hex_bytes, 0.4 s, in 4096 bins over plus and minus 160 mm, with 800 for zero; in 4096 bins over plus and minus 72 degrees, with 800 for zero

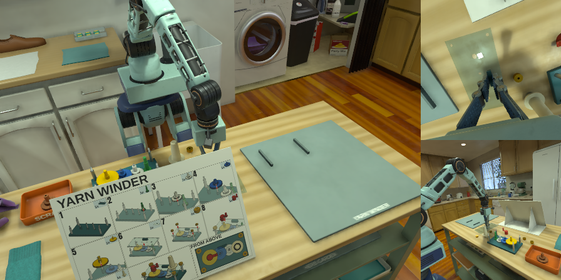R -38 701 759, 0 100 0, -96 0 -27, 11. Base. Camera 740, -4 61 79, 100 6 0

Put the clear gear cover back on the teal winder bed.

7FA803748800800800F2B800800800
